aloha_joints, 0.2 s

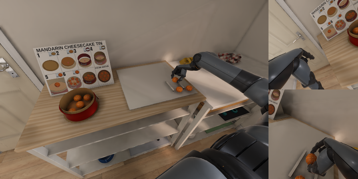R joints -12 83 11 89 99 -54 3, 512 -574 64, 2 29 -96, 99 -13 -2, 19, tips 16 23 123, 26 72 125, 6 44 70, -13 40 62. L joints 14 91 -10 119 71 -62 38, 562 380 154, 0 0 -100, -100 0 0, 66, tips 17 11 123, 28 -100 125, 6 -44 75, -13 -40 67. Torso joints 636. Base. Head -28 43. Camera 123 -39 516, 65 -34 -68, -47 -88 0
[0.252, 1.581, -0.176, 2.073, 1.236, -1.085, 0.663, 0.69, 0.017, 0.011, 0.123, 0.028, -0.100, 0.125, 0.006, -0.044, 0.075, -0.013, -0.040, 0.067, -0.205, 1.448, 0.200, 1.561, 1.721, -0.937, 0.054, 0.19, 0.016, 0.023, 0.123, 0.026, 0.072, 0.125, 0.006, 0.044, 0.070, -0.013, 0.040, 0.062, 0.636, 0.000, 0.000, 0.000, -0.489, 0.749]

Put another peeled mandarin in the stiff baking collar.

[0.253, 1.580, -0.177, 2.073, 1.235, -1.084, 0.663, 0.69, 0.018, 0.010, 0.123, 0.029, -0.103, 0.124, 0.006, -0.043, 0.075, -0.013, -0.040, 0.067, -0.207, 1.462, 0.232, 1.661, 1.751, -0.982, 0.034, 0.04, 0.018, 0.036, 0.120, 0.025, 0.057, 0.121, 0.006, 0.044, 0.068, -0.013, 0.040, 0.059, 0.636, 0.000, 0.000, 0.001, -0.488, 0.750]
